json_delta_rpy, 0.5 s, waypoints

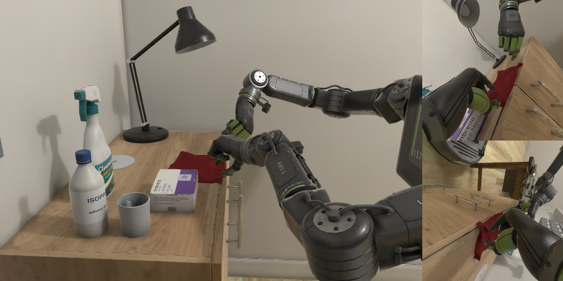R 512 -356 56, 74 14 -66, -42 86 -28, 11, tips 15 28 124, 15 65 125, 6 44 74, -10 40 66, -21 39 60. L 515 -185 44, 42 -36 -83, -46 71 -54, 12, tips 15 -28 124, 15 -66 125, 6 -43 74, -10 -41 66, -21 -39 60. Camera 484 678 405, 6 -95 -32, -100 -7 0

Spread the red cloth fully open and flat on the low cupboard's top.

{"right": {"position": {"x": 77.8, "y": 19.0, "z": 14.7}, "rotation": {"roll": 9.9, "pitch": 14.5, "yaw": -26.6}, "thumb": {"thumb_x": 0.2, "thumb_y": -0.5, "thumb_z": 0.7}, "index": {"index_x": -0.2, "index_y": 0.1, "index_z": 0.0}, "middle": {"middle_x": -0.2, "middle_y": 0.0, "middle_z": 0.1}, "ring": {"ring_x": 0.0, "ring_y": 0.1, "ring_z": -0.8}, "little": {"little_x": -0.1, "little_y": 0.5, "little_z": -0.3}}, "left": {"position": {"x": 14.8, "y": -47.3, "z": 28.5}, "rotation": {"roll": 24.7, "pitch": -0.7, "yaw": -16.3}, "thumb": {"thumb_x": 0.1, "thumb_y": -0.1, "thumb_z": 0.0}, "index": {"index_x": -0.2, "index_y": 0.0, "index_z": 0.0}, "middle": {"middle_x": -0.1, "middle_y": -0.1, "middle_z": 0.0}, "ring": {"ring_x": -0.1, "ring_y": 0.0, "ring_z": -0.5}, "little": {"little_x": 0.6, "little_y": -0.2, "little_z": 0.0}}}
